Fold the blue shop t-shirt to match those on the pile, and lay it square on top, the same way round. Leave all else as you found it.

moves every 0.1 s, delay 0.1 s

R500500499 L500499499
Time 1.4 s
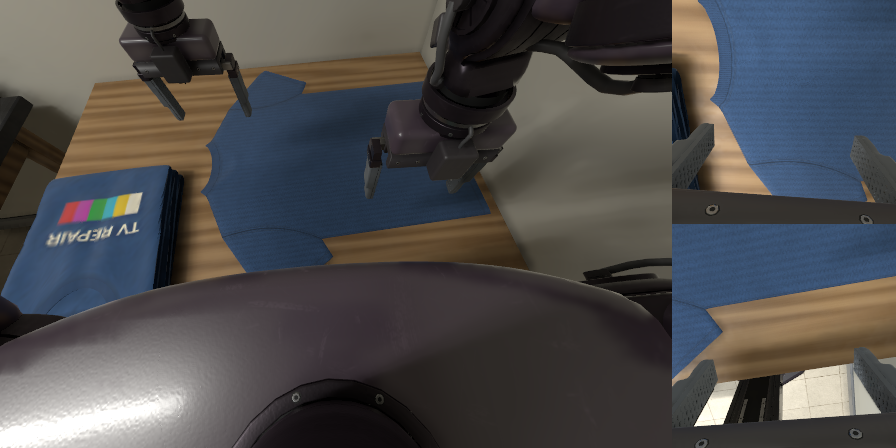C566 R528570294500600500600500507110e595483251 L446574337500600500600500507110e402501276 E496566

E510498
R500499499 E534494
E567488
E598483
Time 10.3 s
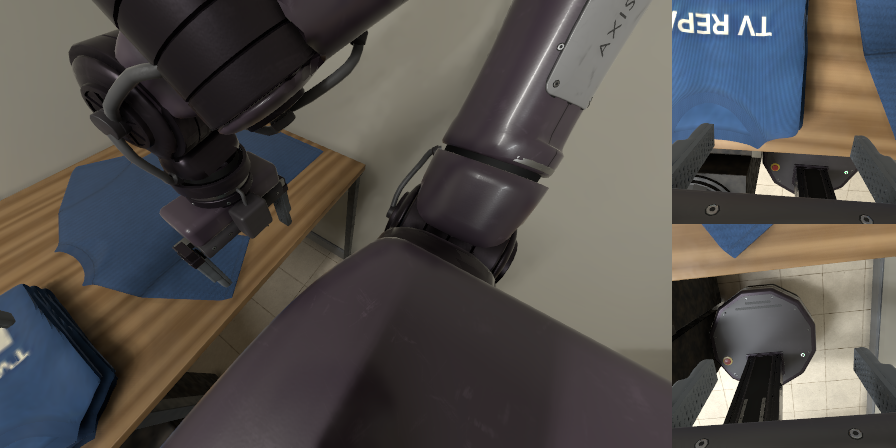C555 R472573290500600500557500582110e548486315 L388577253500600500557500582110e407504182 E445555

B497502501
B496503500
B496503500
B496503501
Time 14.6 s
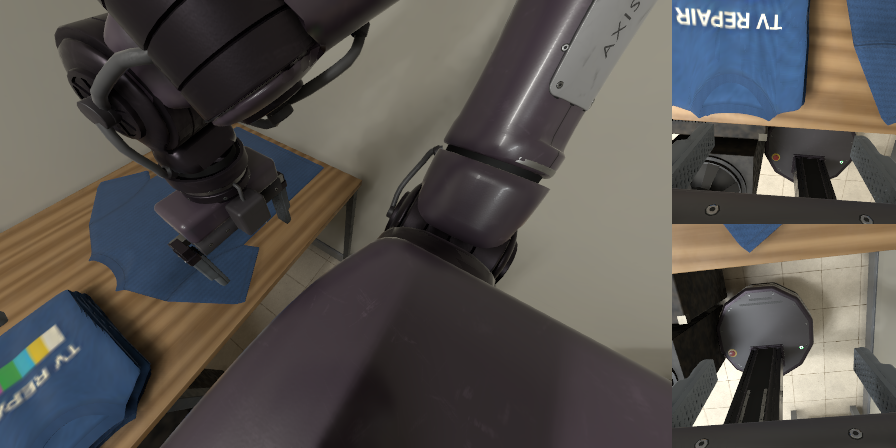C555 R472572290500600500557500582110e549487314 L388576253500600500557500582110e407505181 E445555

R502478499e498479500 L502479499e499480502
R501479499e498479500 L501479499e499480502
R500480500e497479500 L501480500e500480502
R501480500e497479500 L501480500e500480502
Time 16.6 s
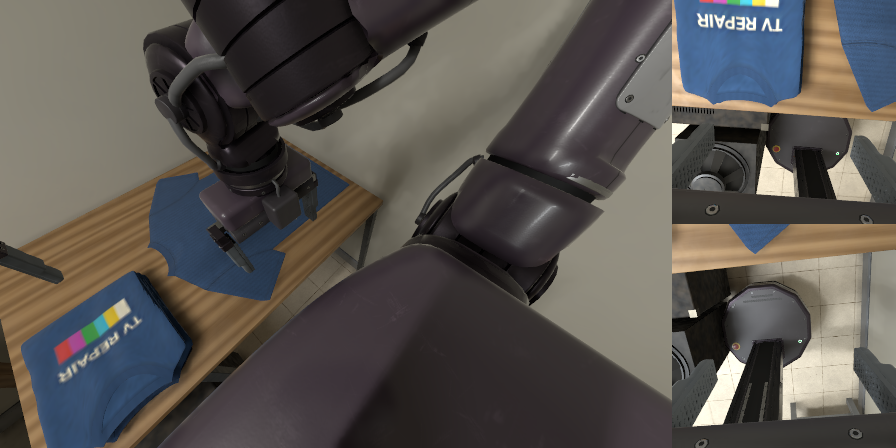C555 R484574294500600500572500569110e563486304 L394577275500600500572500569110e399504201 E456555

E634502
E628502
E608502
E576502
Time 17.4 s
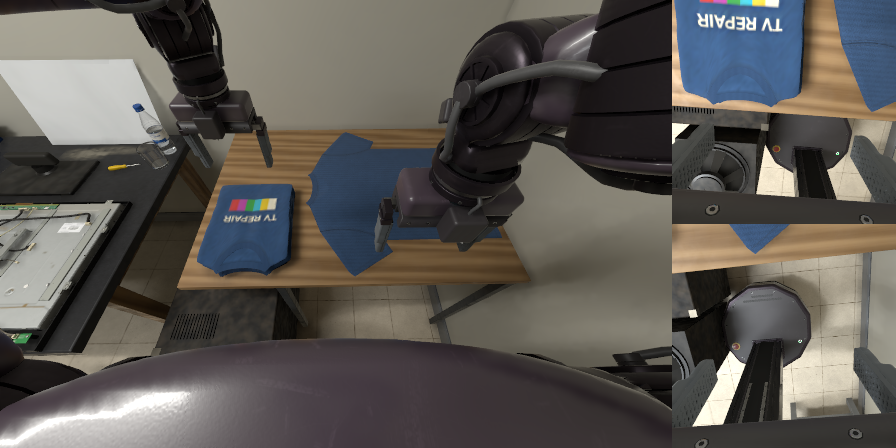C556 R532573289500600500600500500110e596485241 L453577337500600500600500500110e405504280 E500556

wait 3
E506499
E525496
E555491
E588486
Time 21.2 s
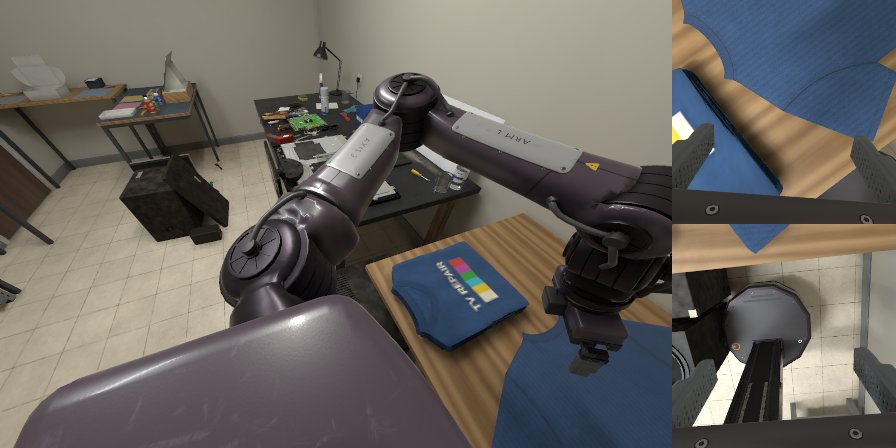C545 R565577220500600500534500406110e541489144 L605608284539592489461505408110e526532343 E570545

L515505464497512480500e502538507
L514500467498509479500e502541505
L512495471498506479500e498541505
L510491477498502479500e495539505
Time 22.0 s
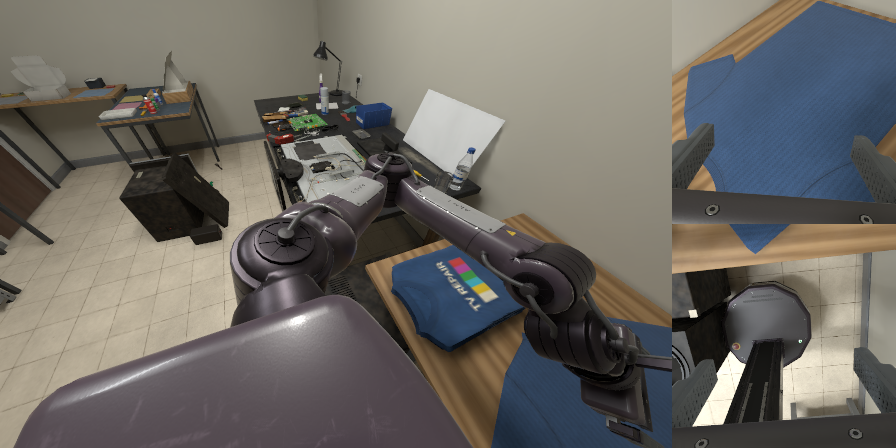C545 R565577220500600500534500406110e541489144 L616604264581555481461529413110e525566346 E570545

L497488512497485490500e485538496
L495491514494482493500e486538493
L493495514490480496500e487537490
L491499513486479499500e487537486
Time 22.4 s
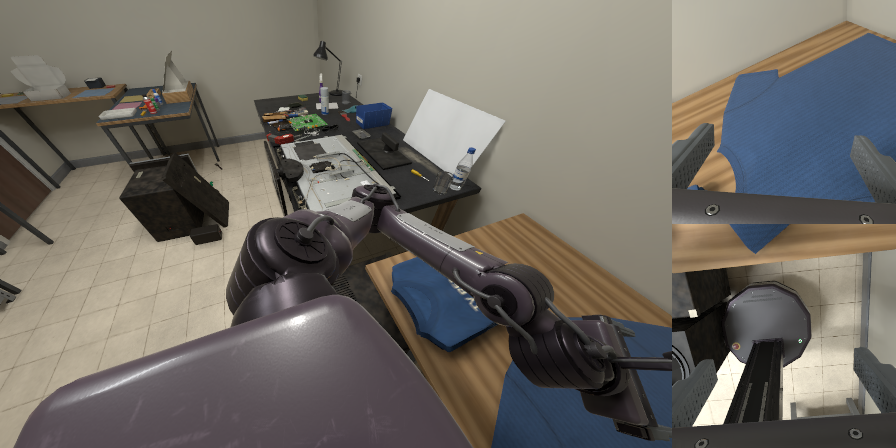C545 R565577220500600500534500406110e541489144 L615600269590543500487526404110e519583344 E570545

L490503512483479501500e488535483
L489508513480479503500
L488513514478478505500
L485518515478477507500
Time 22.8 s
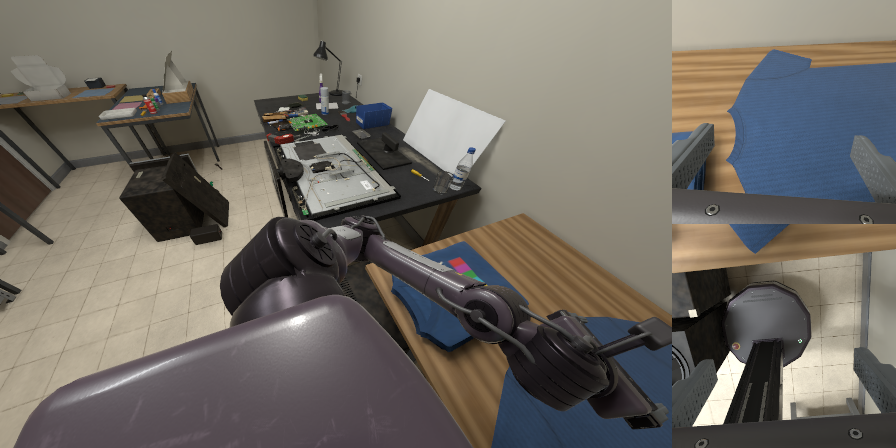C545 R565577220500600500534500406110e541489144 L611603276586549516519499402110e513600337 E570545

L482523516479477509500e484527478
L478526516479477510500e482523479
L475529515480478511500e481522477
L473531513482478512500e480520477
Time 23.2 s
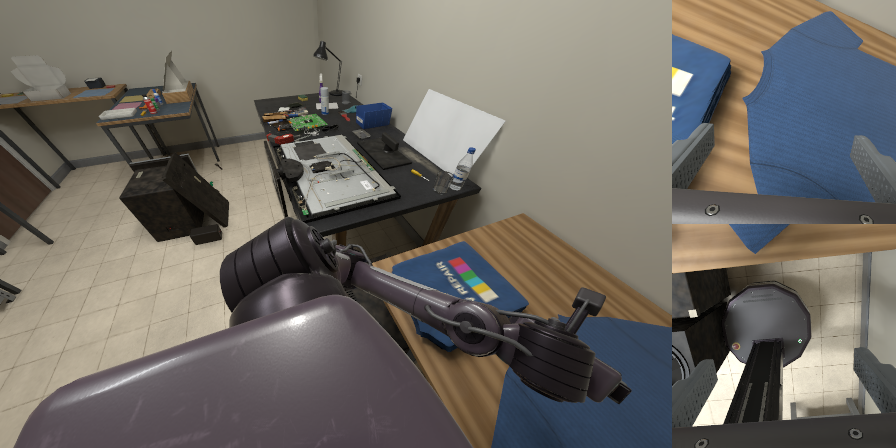C545 R565577220500600500534500406110e541489144 L603613283570567524553474419110e505613326 E570545

L471531511483480512500e480517478
L470530508484481512500e480515479
L469528506485482512500e481513479
L470526504487484512500e483510481
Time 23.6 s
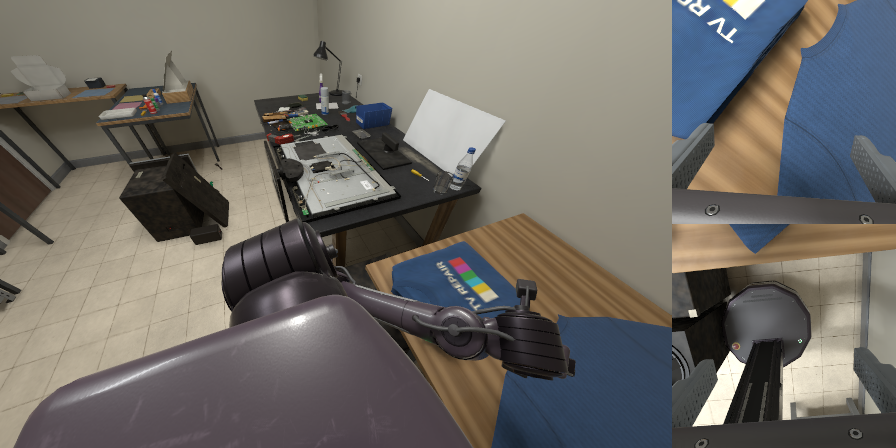C545 R565577220500600500534500406110e541489144 L590627287548585522579468447110e495621316 E570545

L472524502488486511500e484508482
L474520501489487510500
L476517500491489509500
L479514499493491508500
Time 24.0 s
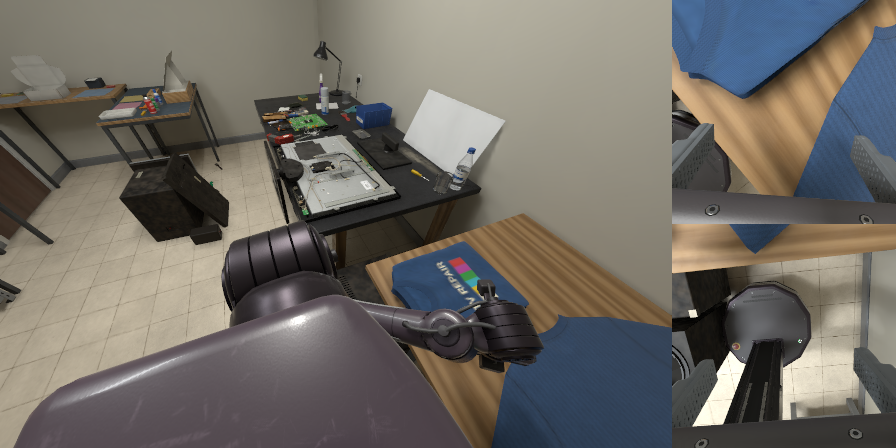C545 R565577220500600500534500406110e542489144 L578637288530595513592475471110e487625308 E570545

L483511499494493506500
L487508499496495505500
L492504499498497503500
L496502499499498501500
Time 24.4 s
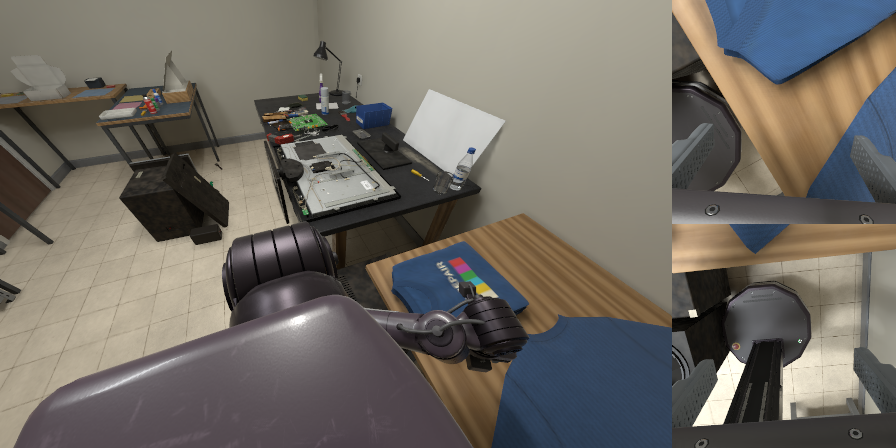C545 R565577220500600500534500406110e542489144 L572642288521597508596481481110e482626304 E570545

hold
L499499500
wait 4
L498499500
hold
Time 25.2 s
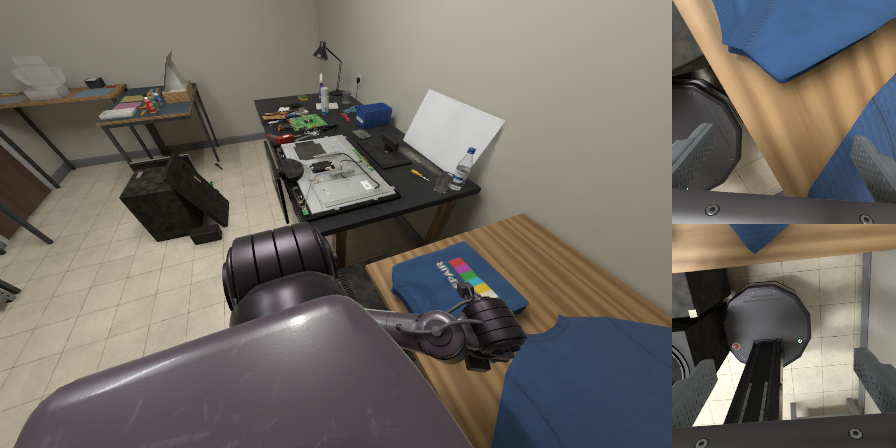C545 R565577220500600500534500406110e542489144 L571642288520598508597482483110e482626304 E570545

hold
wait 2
R500499501501501500500
R502499502503503499500
R504499504505505499500
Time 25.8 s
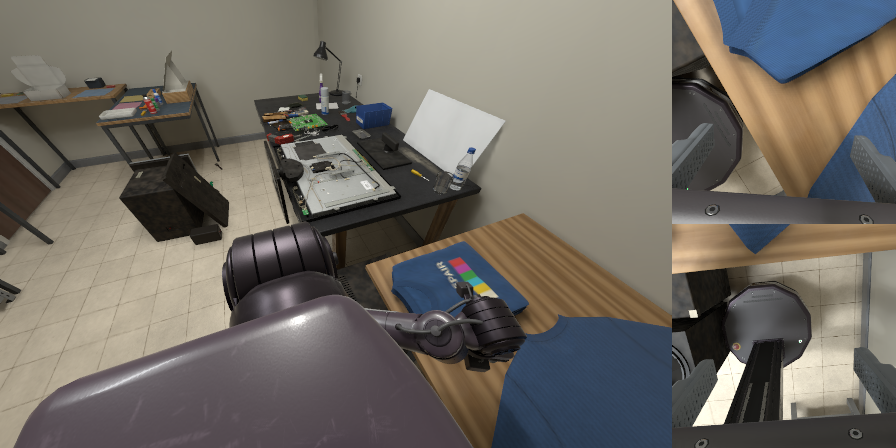C545 R565577220500600501534501406110e542489144 L571642288520598508597482483110e482626304 E570545

R507498506507507499500 L499499499
R510497508509509499500
R512497510510511500500
R515496511512514500500
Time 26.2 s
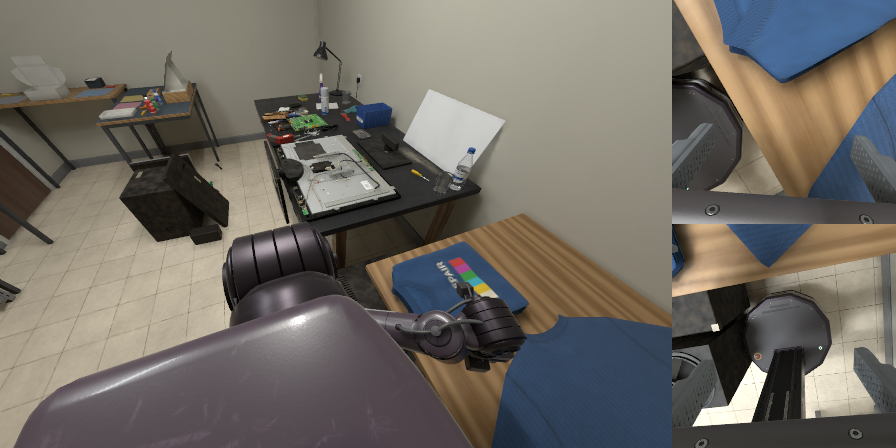C545 R569576223502599511524510403110e544492140 L571642288520598508597482483110e482626304 E570545

R518495512515517500500e505514483
R519493513517519501500
R521492513518521502500
R525491513520523504500
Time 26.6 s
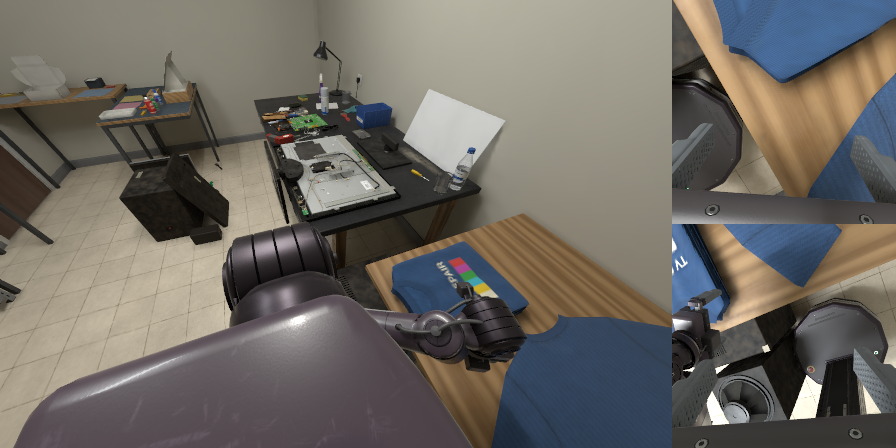C545 R577574229506595531499531405110e546498133 L571642288520598508597482483110e482626304 E570545

R528490513522525505500e509526478
R531490511523527507500e508528479
R532489509525529510500e508533479
R534490506526530512500e508537479
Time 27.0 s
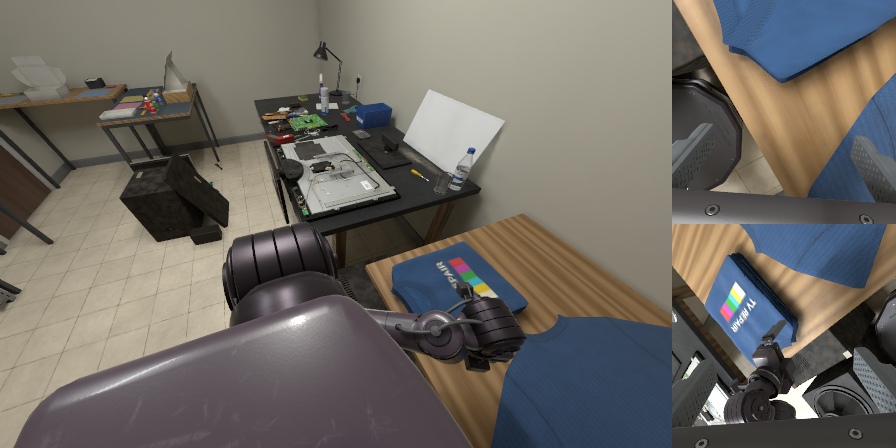C545 R588571234514583553467555423110e550510123 L571642288520598508597482483110e482626304 E570545

R536490503527531514500e508540480
R537493500529532517500e507544482
R538496497530533519500
R538499493531534521500
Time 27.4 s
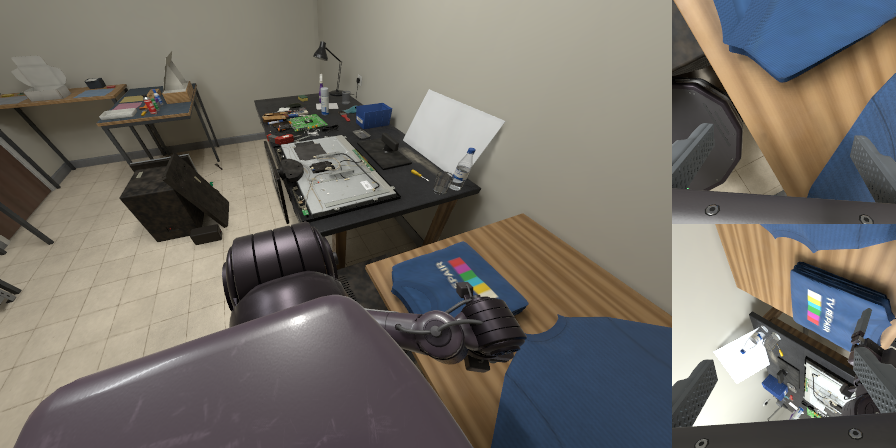C545 R606567236531558575425563481110e554528114 L571642288520598508597482483110e481626304 E570545

R537504489532534524500
R535510486533533526500
R533516484534533527500e498551498
R530519483534533528500e498551502
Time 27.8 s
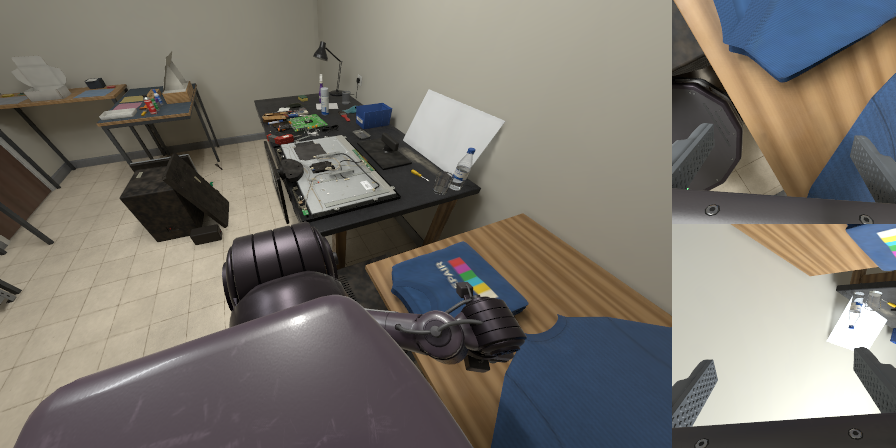C545 R623569231553536576415525547110e555551110 L571642288520598508597482483110e481626304 E570545

R526521481535532529500
R523522480536531529500
R521525478535531529500e493550513
R517527478536531528500e491552518
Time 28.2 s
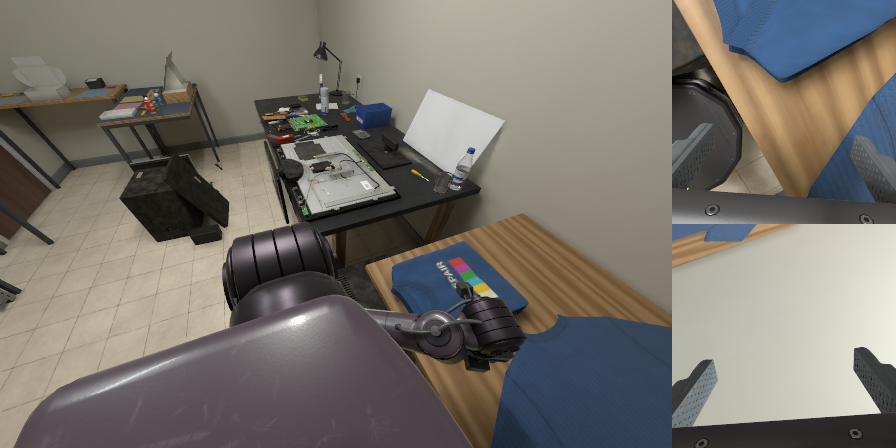C545 R636579223574528562452457577110e552574112 L571642288520598508597482483110e481626304 E570545

R513530481536530527500e488550521
R509534483536530527500e488546524
R505535485537531526500e488543527
R500537488537531525500e486541531
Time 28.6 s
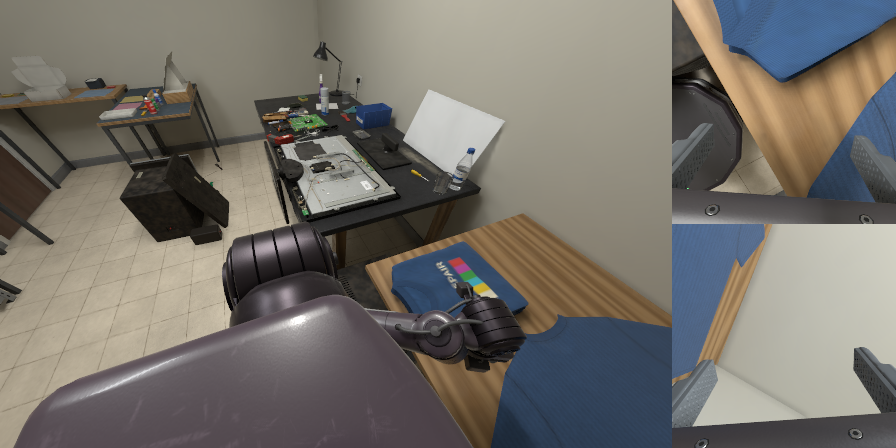C545 R643593214585534541512413547110e547596121 L571642288520598508597482483110e481626304 E570545

R496537492536532525500e487537533
R492537495535532524500e489532534
R492533494533534522500e489529535
R495529487533538521500e490526537
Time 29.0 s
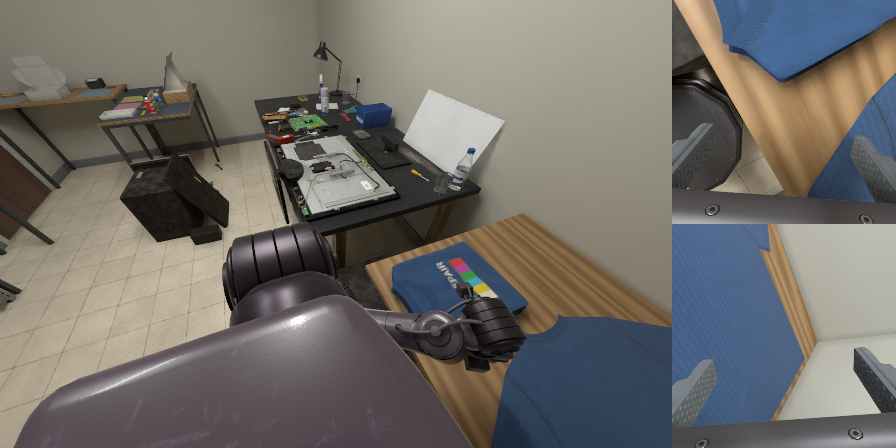C545 R642609210584550522554418479110e541612134 L571642288520598508597482483110e481626304 E570545

R498525477533543519500e493522536
R498525470531546519500e496518534
R495524469529545518500
R490523473526541517500
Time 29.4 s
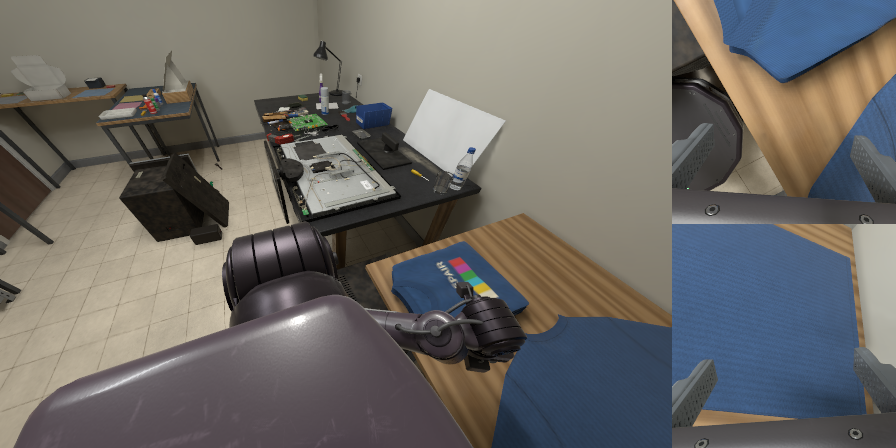C545 R641622201573569501538462416110e536622150 L571642288520598508597482483110e482626304 E570545

R486523480523537517500
R483522488520533517500
R481520494518530516500
R481518499516526514500e502502515
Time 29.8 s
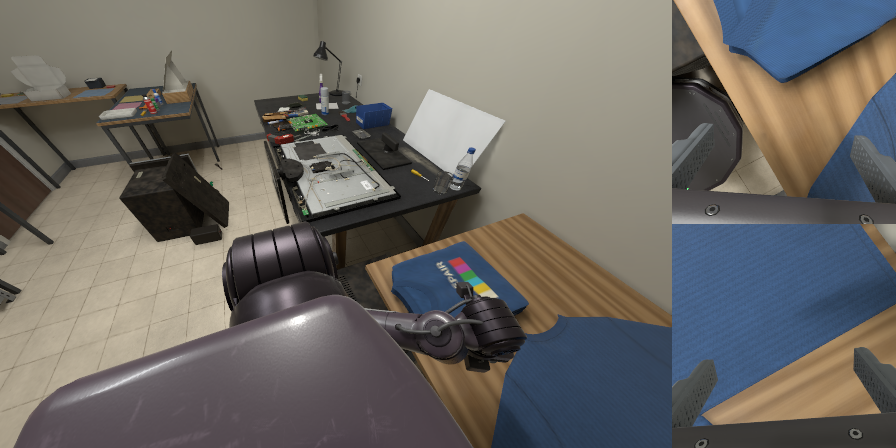C545 R635632192549587494487500401110e535626163 L571642288520598508597482483110e482626304 E570545

R481516502514522513500e502502513
R482513505512518512500e502502513
R485509506511515510500e502501512
R488506506508512508500
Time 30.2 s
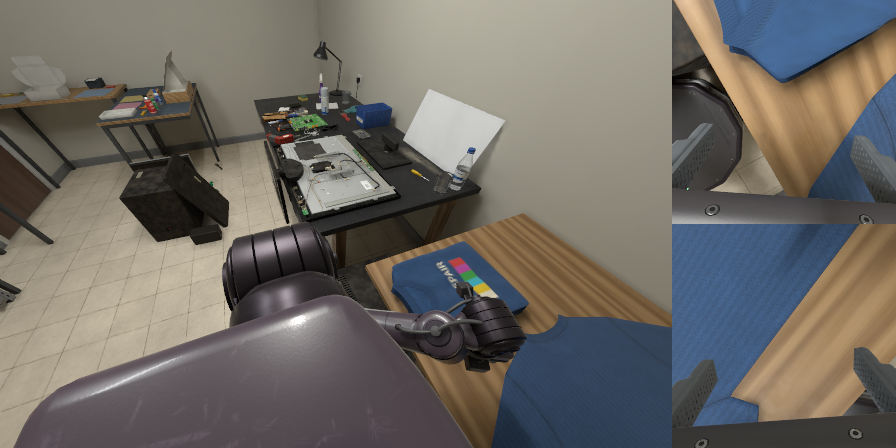C545 R627640193529596501452515413110e535628169 L571642288520598508597482483110e482626304 E570545

R490505505506509506500
R494503503504505504500
R496501501502502502500
hold
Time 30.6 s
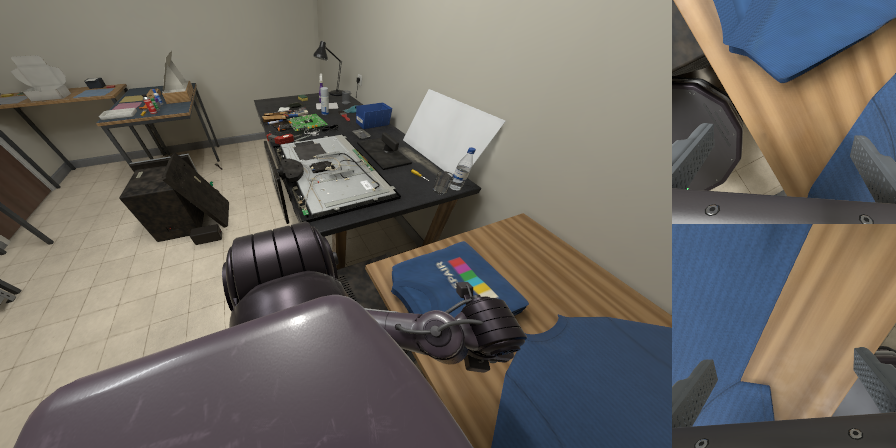C545 R624642195520598507439518423110e534628172 L571642288520598508597482483110e482626304 E570545

R499499500
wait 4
R498499499
hold
hold
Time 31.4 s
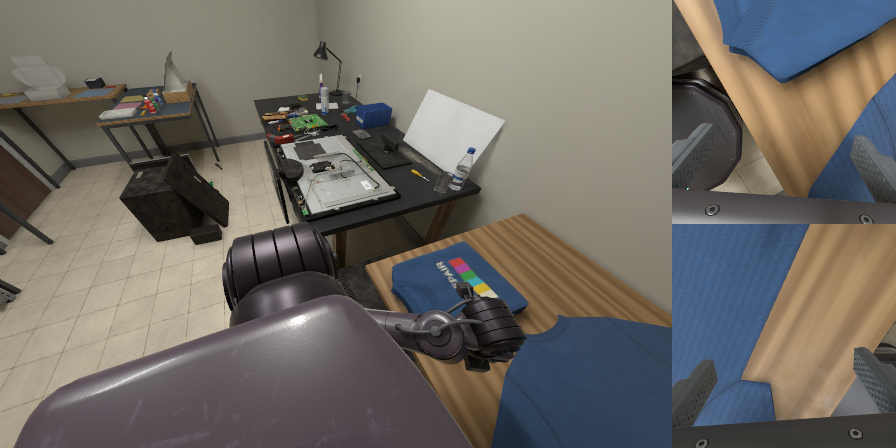C545 R623642195520598508439518423110e534628172 L571642288520598508597482483110e481626304 E570545

hold
E494501
E474503
E444507
E411511
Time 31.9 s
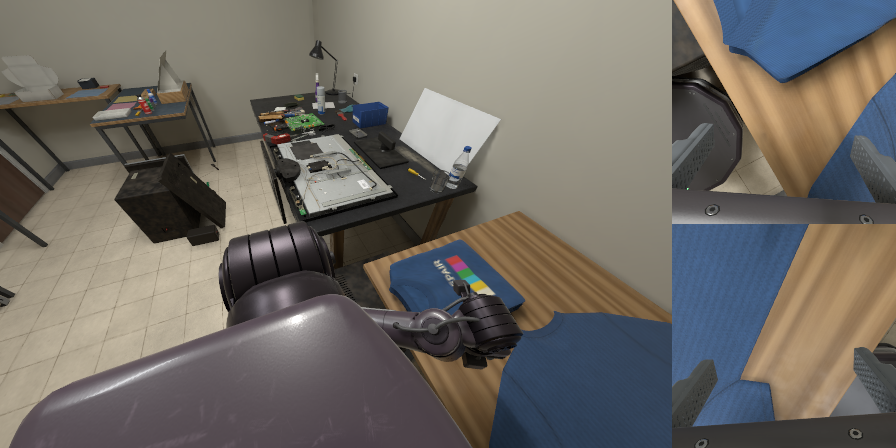C545 R624642199519598508441518421110e536628174 L569642290520598508597482486110e479626303 E568545

R499499500 E383514
E362516
E351518
E350518
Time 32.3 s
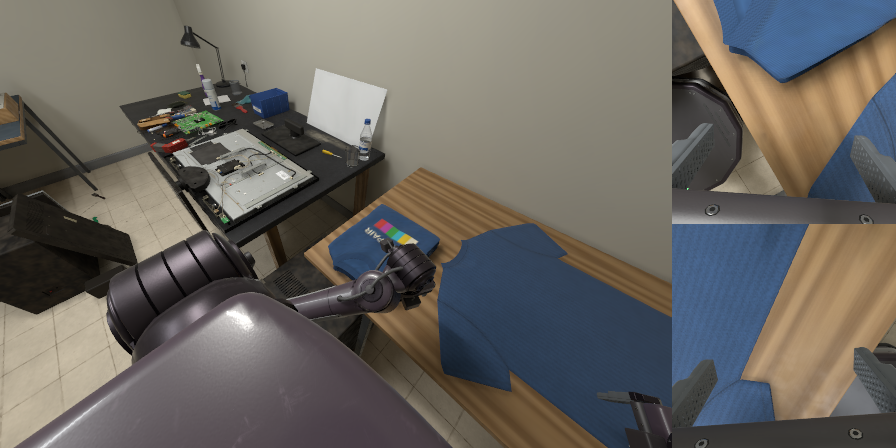C548 R627641247515598515474518405110e554627191 L542641311515598515596482523110e454625291 E547548

E360517
E380514
E409511
E443507
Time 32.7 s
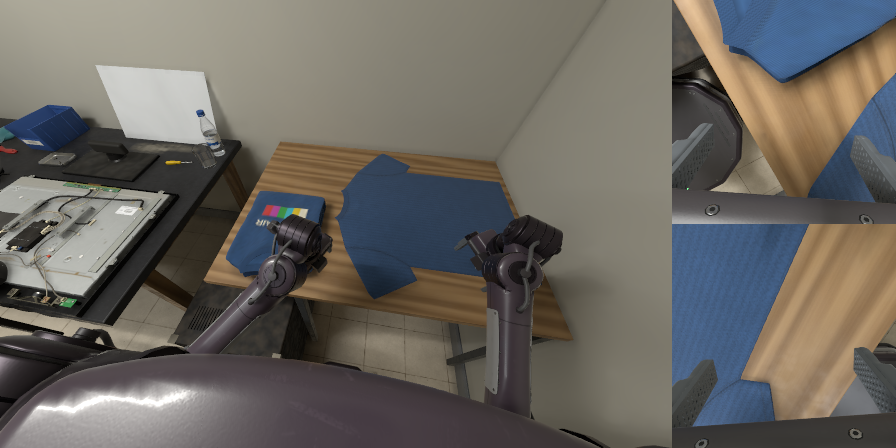C553 R586640325502598521541518411110e567625236 L480640320502598521558482579110e426623247 E506553

hold
hold
hold
hold
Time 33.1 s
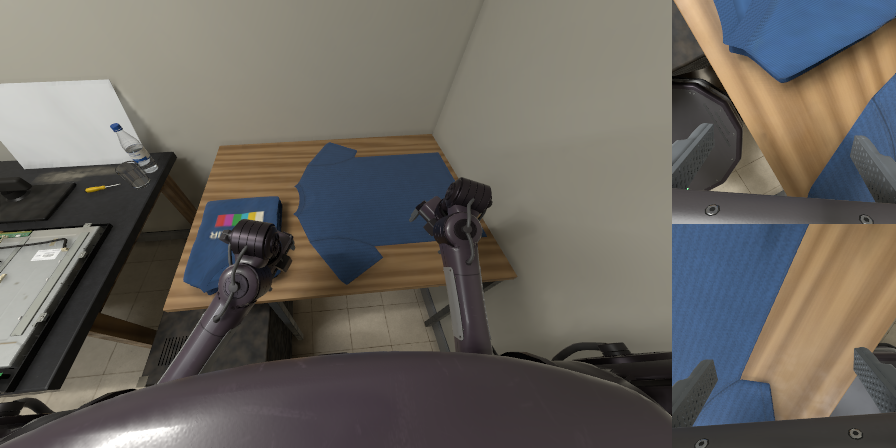C554 R567639341498598521558518421110e565625249 L464639314498598521542482589110e424623232 E495554

hold
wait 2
B500494500
B500482501
B500469501
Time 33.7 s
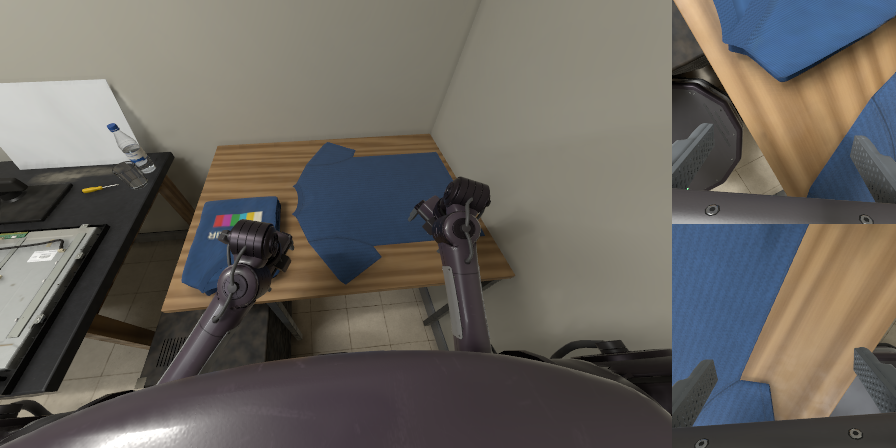C554 R567639341498598521558518421110e566625249 L464639314498598521541481589110e425623232 E495554

B501457501
B501449501
B501446501
B501449501
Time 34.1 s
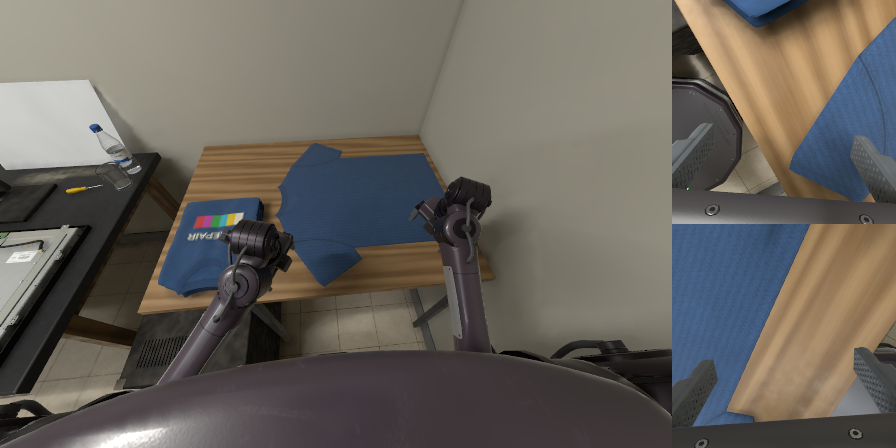C554 R567639341498598521558518421110e562625249 L464639314498598521542482589110e421623232 E495554

B501455501
B501465501
B500477501
B500491501
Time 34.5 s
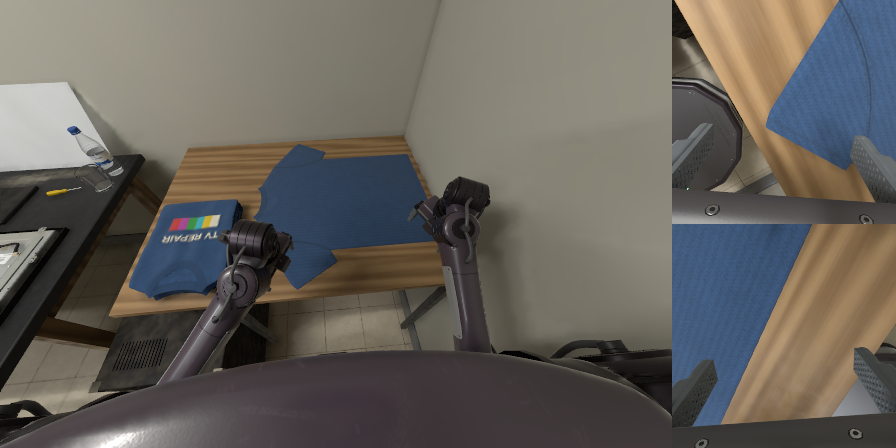C554 R565639341497598521558519421110e563625249 L462639314497598521541482589110e423623232 E495554

hold
hold
hold
hold
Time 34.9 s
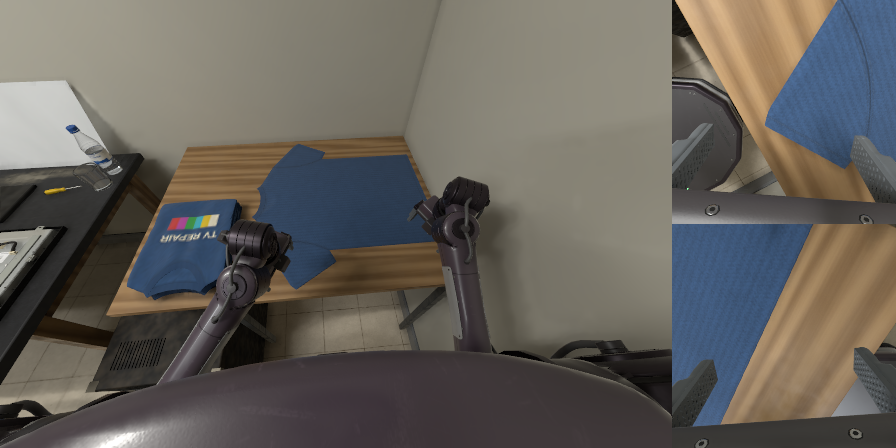C554 R566639341498598521558518421110e566625249 L463639314498598521541482589110e425623232 E495554

hold
hold
hold
hold
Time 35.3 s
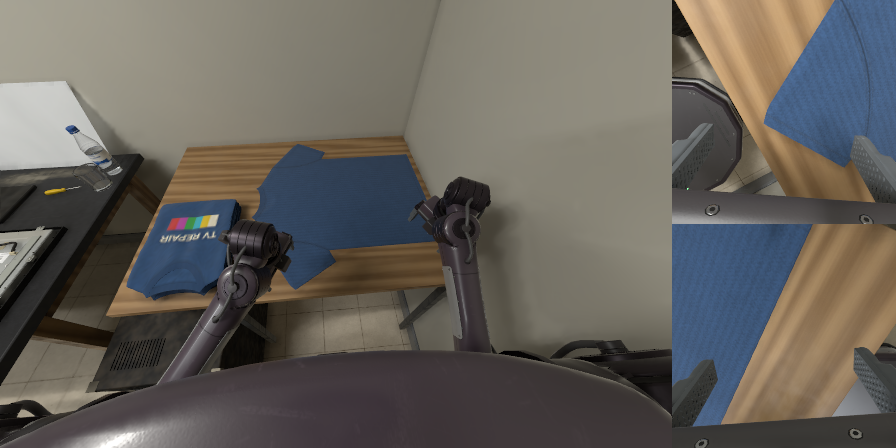C554 R566639341498598521558518421110e565625249 L463639314498598521541482589110e424623232 E495554

R503503502500502499460 L500504500499498500460
R508508506499505498460 L502508501498496499460
R511511509499506497460 L503510503498494499460
R512512510499507496500 L503512503498493499500
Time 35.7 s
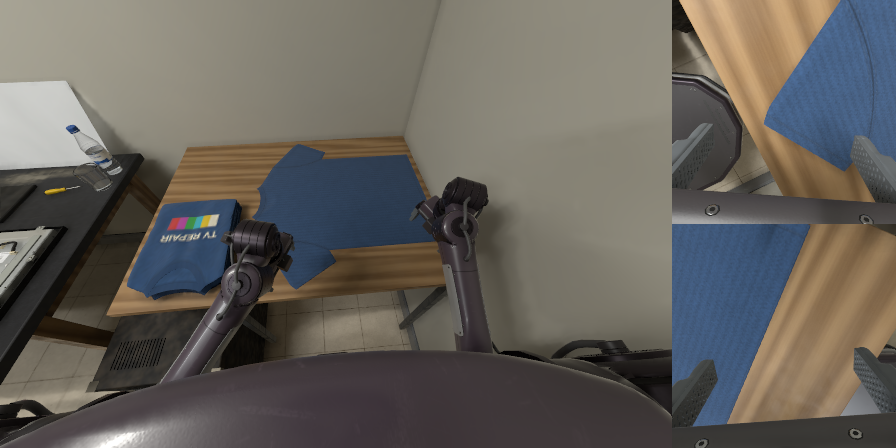C554 R569642343501598520555516418110e566625250 L464642315498598519538483591110e425623233 E495554

R513513511499508495460 L503514503498493499500
R514514511499508495460 L503515503497493499460
R515515512499509495468 L503516504497492499463
R516516514499510495500 L503518505497491498500
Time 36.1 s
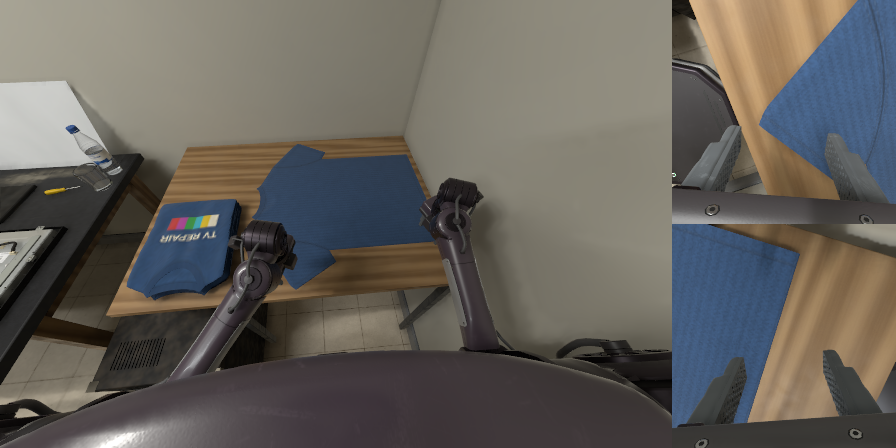C554 R575648348510598517545511412054e571623254 L465648317497599514527487595060e427624234 E495554

R517517514499510495500 L504518505497490498500
R516517514499510495500 L504518505496490499500
R516517514499510495500 L504518504496491499500
R516517513499510494500 L503518504497491498500
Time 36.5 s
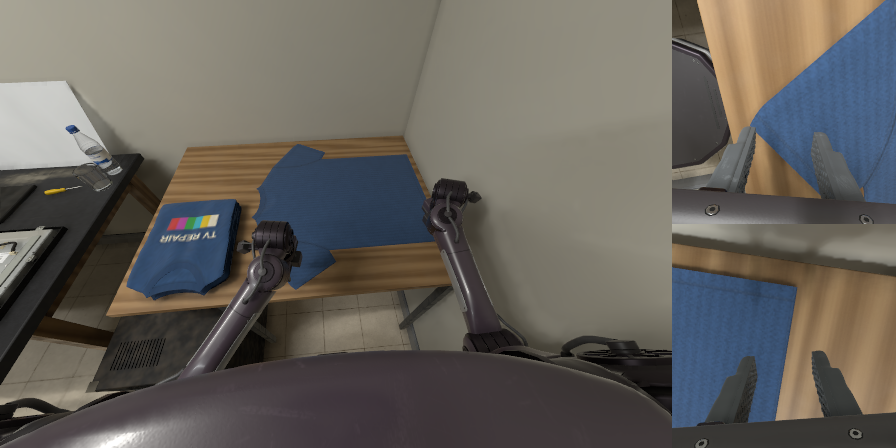C554 R581655354519597513533506406044e575621260 L467655319497600509514491599045e431624237 E495554

R515516512499510495500 L503516504497492498500
R514514512499509495500 L503515504497492499500
R512512510499508496500 L503514504498492499500
R511511509500507496500 L502513503498493499500
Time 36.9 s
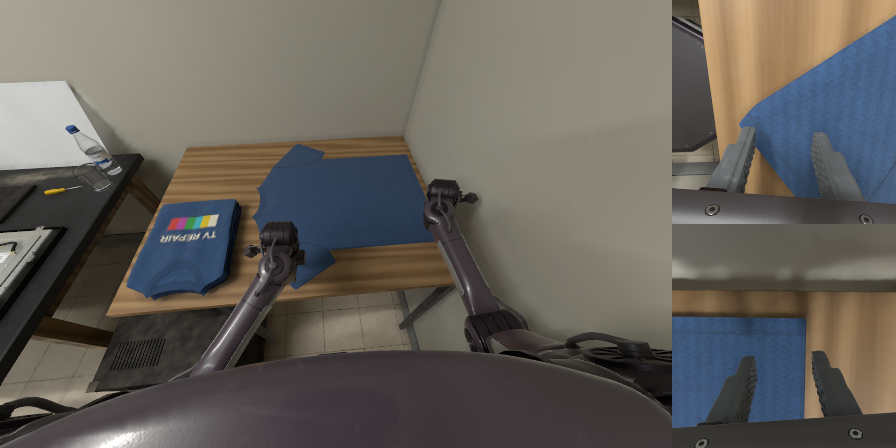C554 R589664360529595507518501402044e577618267 L469664322499600503499497600045e436625238 E495554

R509510508500506496500 L502510502498495499500
R508507506500505497500 L501508501498496499500
R504503503 L501505500
L500501499500499500500
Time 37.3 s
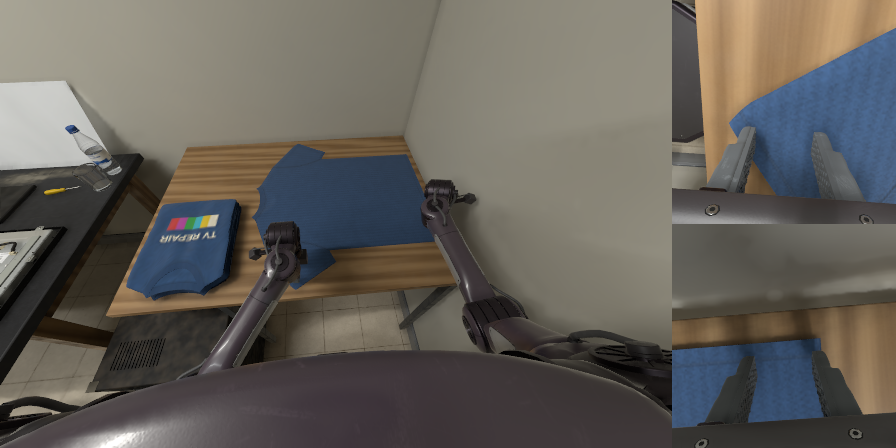C554 R593668364534594503509500400044e577615273 L470668323500600500492500600045e440625240 E495554

R499499498500500500500
hold
hold
hold
L499500500
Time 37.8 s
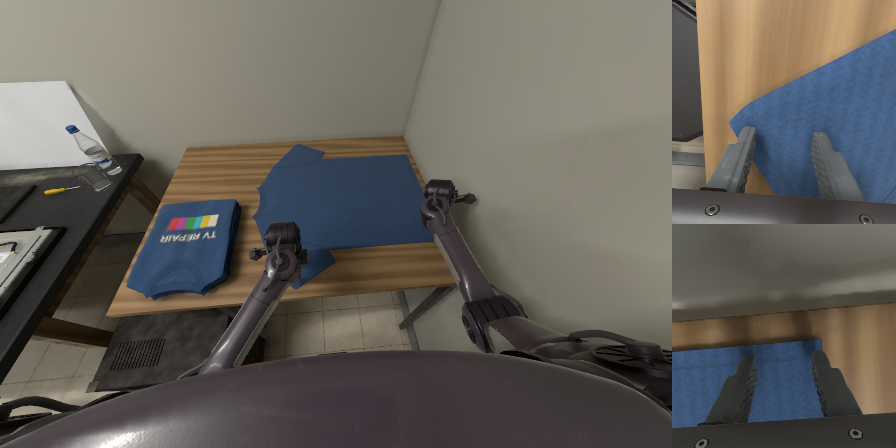C554 R593668364534594503509500400044e576615273 L470669323500600500491500600045e440625240 E495554

hold
hold
L499499499
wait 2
R500499499 L499500499
R500500499 L499501499
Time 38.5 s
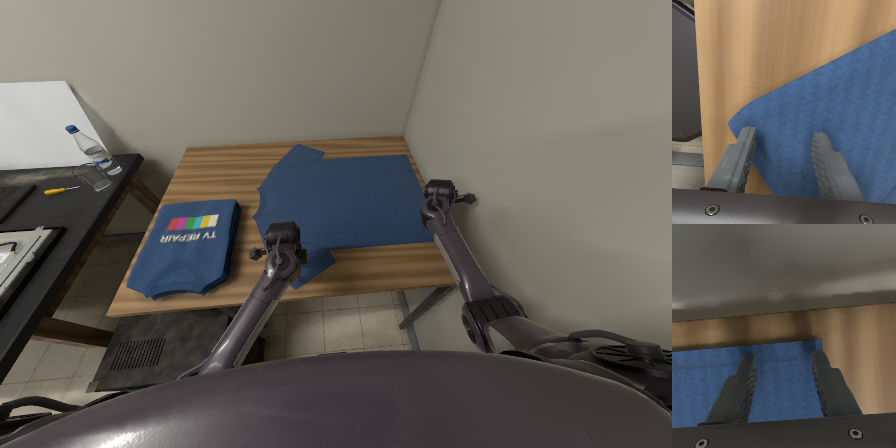C554 R593668364534594503509500400044e576615273 L470669323500600500491500600045e440625240 E495554

R500501499
L499501499
hold
R500500499
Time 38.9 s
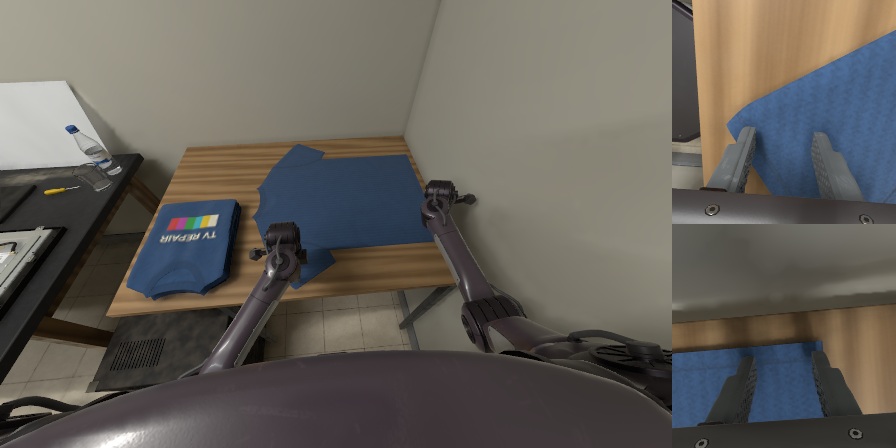C554 R593669364534594503509500400044e576615273 L469669323500600500491500600045e440625240 E495554

L500500499
R499500499 L500501499
R499500499
R500500499
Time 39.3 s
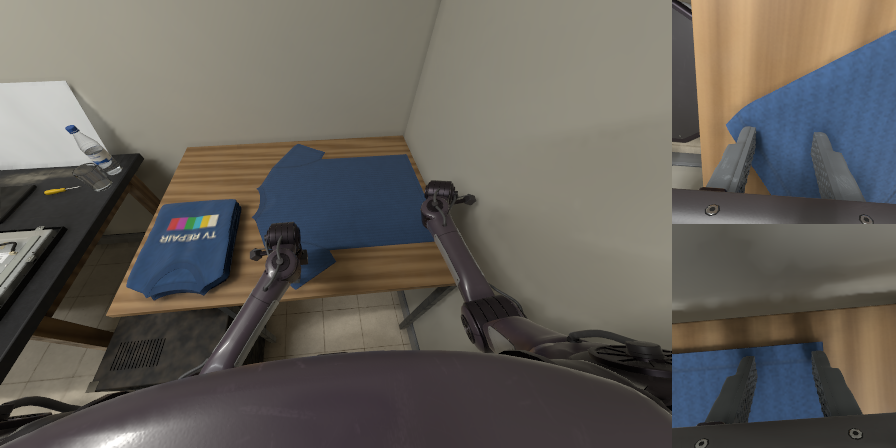C554 R593669364534594503509500400044e576615273 L470670323500600500491500600045e440625240 E495554

R500500499 L499500499
R500501499
L499501499
R500500499
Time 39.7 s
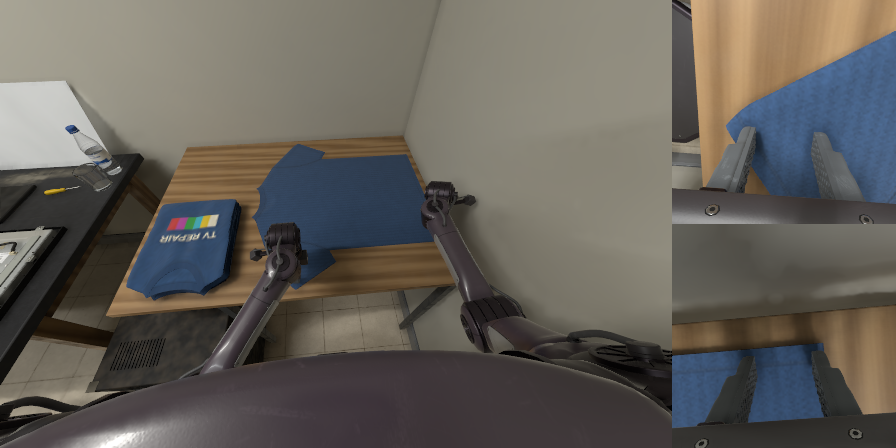C554 R594670364534594503509500400044e576615273 L469670323500600500491500600045e440625240 E495554

R500501499
R500501499 L500500499
R500500499
hold
